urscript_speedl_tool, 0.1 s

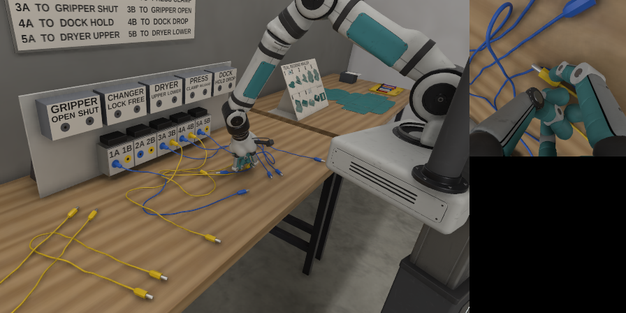R 101 562 1089, 29 87 40, -89 40 -22, 32, tips 0 29 98, 16 -5 147, 16 22 108, -10 13 147, 14 5 119. Base. Camera 593, 4 45 89, 100 -9 0

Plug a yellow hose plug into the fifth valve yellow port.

speedl(in_tool([-0.028, 0.002, -0.017, 0.06, 0.08, 0.16]), a=5)
rq_move(204)
set_thumb([0.000, 0.000, 0.000])
set_index([0.000, 0.000, 0.000])
set_middle([0.000, 0.000, 0.000])
set_ring([0.000, 0.000, 0.000])
set_little([0.000, 0.000, 0.000])
set_base([0.000, 0.000, 0.00])
